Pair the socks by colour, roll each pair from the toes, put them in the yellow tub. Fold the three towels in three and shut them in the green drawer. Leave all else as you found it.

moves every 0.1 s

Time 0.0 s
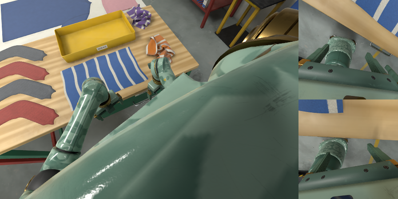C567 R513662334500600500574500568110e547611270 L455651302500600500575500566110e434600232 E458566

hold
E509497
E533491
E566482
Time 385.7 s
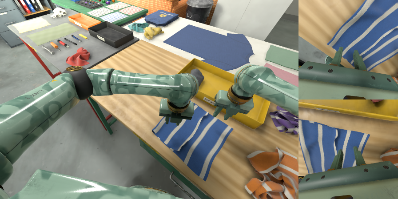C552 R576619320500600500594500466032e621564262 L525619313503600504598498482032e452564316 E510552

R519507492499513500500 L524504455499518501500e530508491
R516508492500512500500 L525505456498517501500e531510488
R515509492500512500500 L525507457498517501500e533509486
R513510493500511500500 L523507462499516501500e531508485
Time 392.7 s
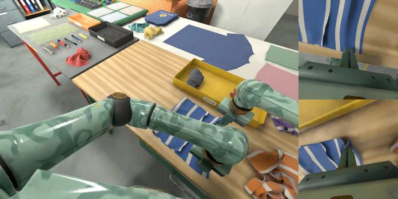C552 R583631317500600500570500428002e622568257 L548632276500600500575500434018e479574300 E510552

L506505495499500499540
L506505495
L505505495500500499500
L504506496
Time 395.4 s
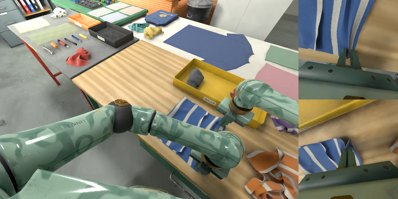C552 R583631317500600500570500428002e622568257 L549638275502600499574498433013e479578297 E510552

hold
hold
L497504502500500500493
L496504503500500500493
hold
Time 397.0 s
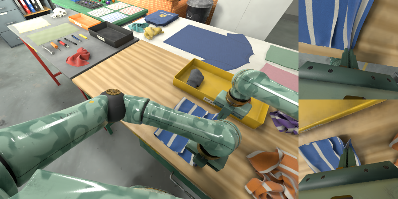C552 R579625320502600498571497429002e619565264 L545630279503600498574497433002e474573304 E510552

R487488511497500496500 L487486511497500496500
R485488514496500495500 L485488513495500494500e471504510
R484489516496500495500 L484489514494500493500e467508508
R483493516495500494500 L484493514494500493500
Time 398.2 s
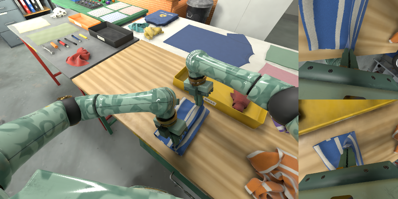C552 R559624340528593477565464433002e582561293 L527627296533590473567457439002e437584305 E510552

R489513510497499496500 L492509508495499494500
R490513509497499496500 L492510508496499494500
R491512508498500496500 L492509507496500494500
R493510506499500497500 L494507505497500496500
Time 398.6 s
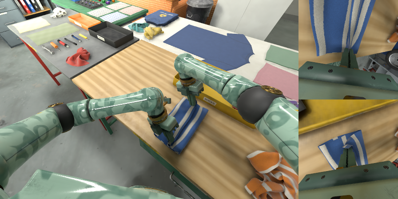C552 R555630344533590472563457436002e565563295 L524631299541585467563447443002e430588302 E510552

R496508504499499498500 L496506503498500497500
hold
R499501501
hold
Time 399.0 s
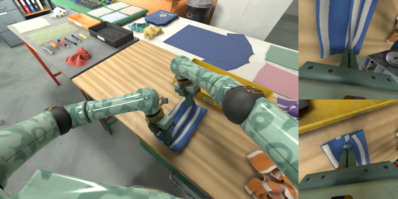C552 R554633345535589471563455437002e557563295 L523633300544583465562444444002e428589300 E510552

hold
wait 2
R501499500
hold
hold
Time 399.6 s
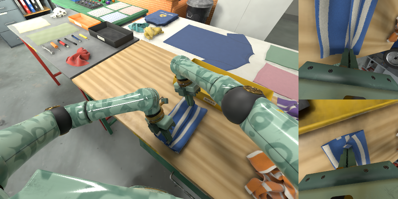C552 R554632345535589471563455437002e557563295 L523633300543583466562445444002e429589300 E510552

hold
R500499500500500500524 L500500499500500500524
hold
hold
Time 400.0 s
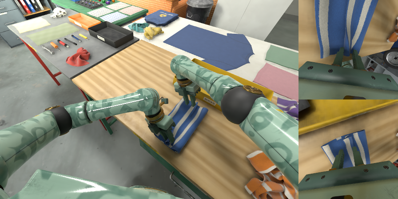C552 R554632345535589471563455437026e557563295 L523633300543583466562445444026e429589300 E510552

R500500499 L500499500
hold
hold
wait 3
R497500502501500501500 L496500502501500501500
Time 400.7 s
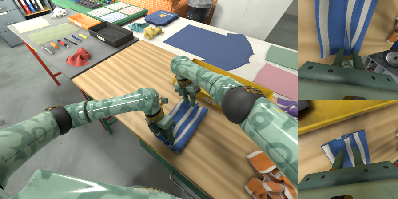C552 R554632345535589471563455437026e557563295 L523632300543583466562445444026e429589300 E510552

R494500505502500502500 L493501506502500503500
R491500506503500504500 L490501508504500505500
R491500507504500505500 L489500509504500506500
R492500507505500505500 L489499509504500506500
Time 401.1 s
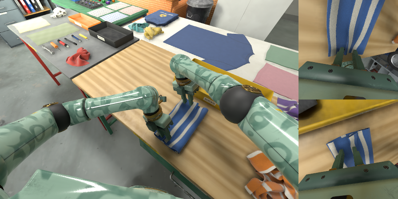C552 R551633348530592475565461435026e556562295 L519633303538587470565451441026e428587302 E510552

R492499506505500506500 L489499509505500506500
R492497506506500507500 L489497509505500506500
R492496506506501508500 L490495508505500506500
R494496505505500507500 L492496506504500505500
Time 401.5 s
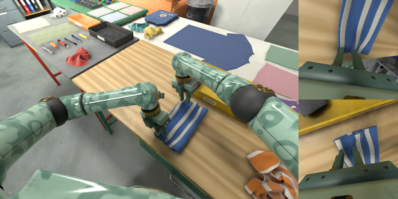C552 R547632351521596483568473432026e564562295 L514632308530592476569462438026e426583305 E510552

R495497504504500505500 L493497505503500504500
R497498502502500503500 L496498503
hold
hold
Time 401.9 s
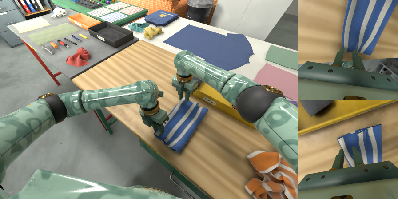C552 R546631352516598487569479431026e567562295 L512631309527594479570466437026e426581306 E510552

L500499499
R501499499500500500474 L501499499500500500474
R505497495501500501500 L506497496501500502500e508501501
R509494491 L512494493503500504500
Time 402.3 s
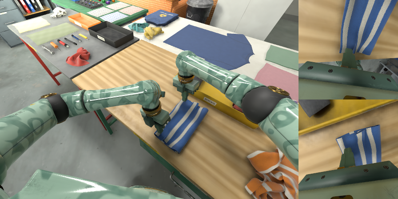C552 R548630351516598488570480431000e570563295 L514630308525595480571468437000e428581306 E510552

R513494487501499502500 L517493492504500505500
R515494485502498503500 L519494491505500506500
R516495483502497504500 L520495491505500506500
R516496483502497504500 L520496491506500507500
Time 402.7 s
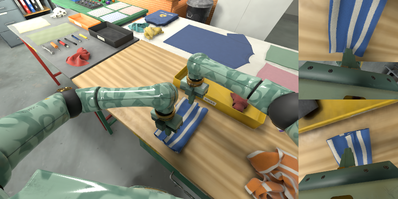C552 R553628345512599491572485432000e586563290 L521628305518597486573478435000e439578310 E510552

R514499484503498505500 L519498492506500508500
R512502485503499505500 L518501493506500508500
R511507487504500506500 L517507494507500508500
R510512488504500507500 L515512496507500508500
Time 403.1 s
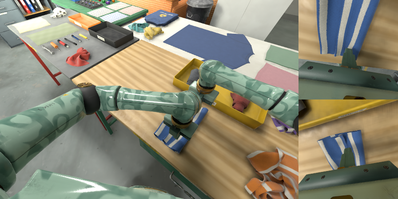C552 R559630338503600498574497433000e599566283 L530630302503600498575496434000e454575310 E510552

R506515492503500504500 L509514498504501505500
R502515497501500502500 L503515499
R498513500 L499513500501500500500
R498511501 L498511500
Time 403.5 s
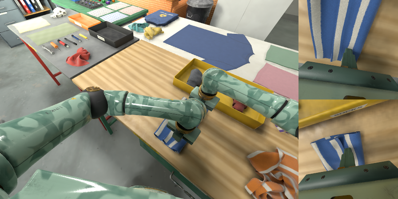C552 R560636337500600499575500433000e602570279 L532636301500600500575500433000e460577308 E510552

R496506502 L496506502500500500500
R494502504 L493502505
R490500508 L490500508
R486499510 L487500510
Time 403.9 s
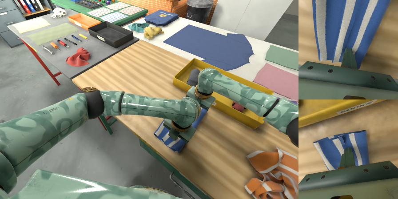C552 R556637339500600499574500433000e598571281 L528638304500600500574500433000e456577308 E510552

R486499511 L486499510
R486499511 L486499511e485502501
R487499510 L486499511
R488499509 L487500509
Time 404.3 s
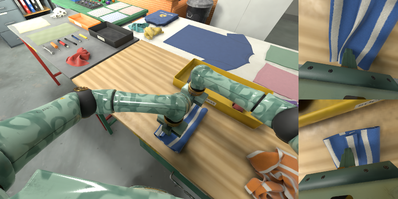C552 R551638344500600499574500433000e591571285 L522637309500600500575500433000e450578309 E510552

R489499508 L488499509
R489498507 L488499509
R490498507 L488499509
R491497507 L488497509
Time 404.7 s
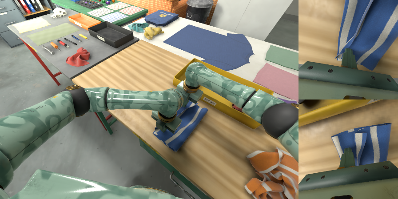C552 R546637348500600499574500433000e585570288 L517637314500600500575500433000e445577310 E510552

R491494507 L490493508
R491489506 L491489507
R495485503 L493485504
R500482500 L496482500
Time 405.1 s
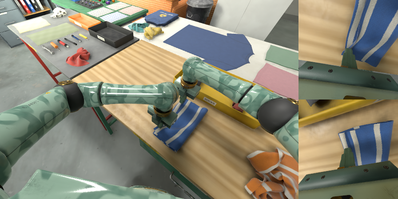C552 R543633350500600499574500433000e582568290 L514633316500600500574500433000e441574312 E510552

R504478497 L498479499
R504476496 L499477498
R504479496 L498479498
R503484497 L498484498
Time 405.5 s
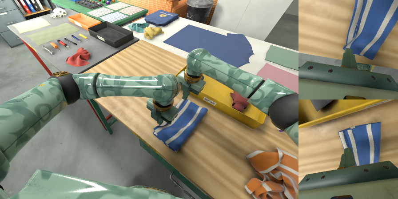C552 R545623349500600500574500433000e586564290 L512623315500600500575500433000e440568315 E510552

R503491498 L499491499
R501497499
hold
hold
hold
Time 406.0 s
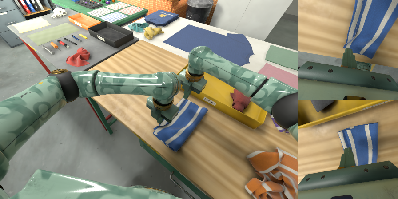C552 R546621348500600500574500433000e588563290 L512621315500600500575500433000e440566316 E510552

B499495495
B498487485
B497478475
B495470466
